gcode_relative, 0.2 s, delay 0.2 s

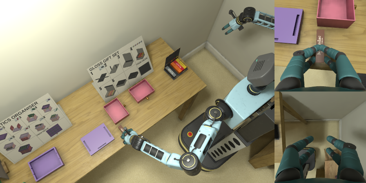R 477 -329 222, 34 0 -94, 0 -100 0, 32, tips 19 -24 131, 19 24 131, -19 24 131, -19 -25 131. L 335 625 33, 57 5 -82, 8 -100 0, 0, tips 18 4 130, 19 -6 130, -19 -17 130, -19 16 131. Base. Camera -11 764 1515, 34 -23 -91, -59 -81 -2

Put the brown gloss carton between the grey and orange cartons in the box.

T1 G91 G1 X-0.2 Y0.3 Z0.2 A0.0 B0.0 C0.0 S32.5
T2 G91 G1 X3.0 Y-1.7 Z28.3
